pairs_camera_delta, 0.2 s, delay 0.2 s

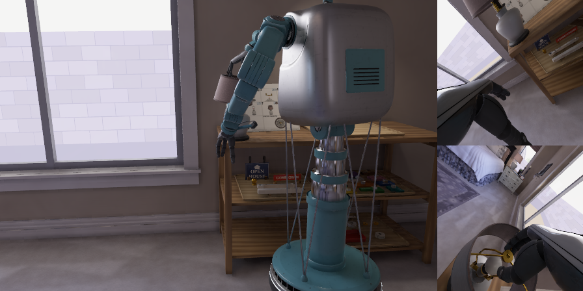R 97 -336 1700, 1 98 22, -99 -2 14, 34, tips 15 22 124, 24 71 125, 6 72 125. L 33 49 1408, 2 98 22, 40 19 -90, 96, tips 15 12 123, 21 -106 124, 4 -106 125. Base. Camera 1097, -2 -98 -22

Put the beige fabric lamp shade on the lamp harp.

R: position x=+1 y=+3 z=+1 rotation rx=-0.1 ry=+0.2 rz=-0.5 grip=+3 thumb thumb_x=+0 thumb_y=-2 thumb_z=+0 index index_x=+0 index_y=+2 index_z=+0 middle middle_x=+0 middle_y=+3 middle_z=+1 | L: position x=+0 y=+0 z=+0
